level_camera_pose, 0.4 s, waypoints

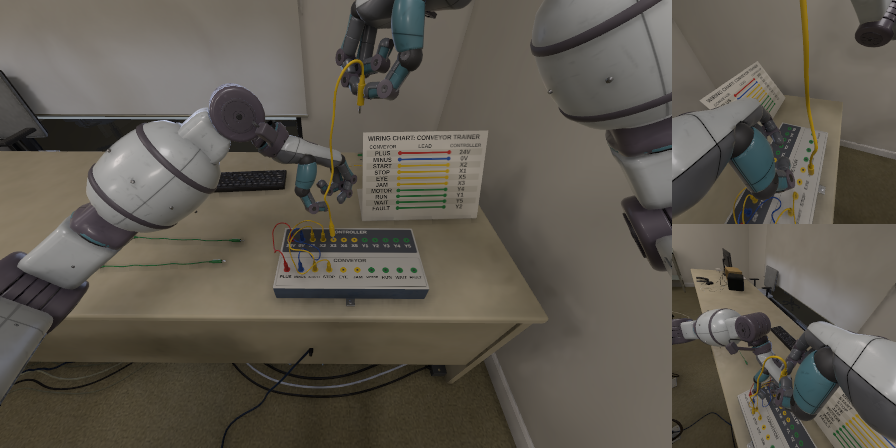R 38 125 389, -29 94 -19, -65 -4 76, 0, tips 24 43 133, 27 68 135, 9 56 79. L -7 353 405, 24 92 -30, -78 0 -62, 12, tips 24 -36 133, 26 -81 135, 9 -54 93. Base. Head 0 45. Camera 628, 0 71 71, 100 0 0
R509531347471594481435496576000t500500500i500500500m500500500 L498588351524592470422500438012t500500500i500500500m500500500 B500500500 E500500

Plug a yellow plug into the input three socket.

Rt502512494i502489493 L498596352524593471422500438012t500501501
